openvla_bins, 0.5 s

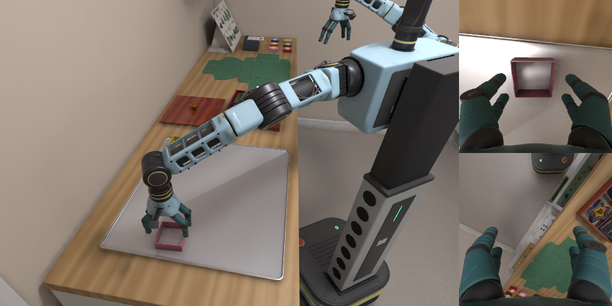R 494 -539 1348, 1 78 63, -92 25 -30, 112, tips 19 -66 131, 19 66 131, -19 66 131, -19 -66 131. L -174 209 821, 0 77 63, -99 -7 9, 91, tips 18 54 131, 19 -53 131, -19 -53 131, -19 53 132. Base. Camera 1589, 0 -78 -63

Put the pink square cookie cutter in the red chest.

128 128 128 128 128 128 255 128 128 128 128 128 128 128 128 128 128 128 128 129 129 129 128 128 128 207 128 128 128 128 128 128 128 128 128 128 128 128 128 128 128
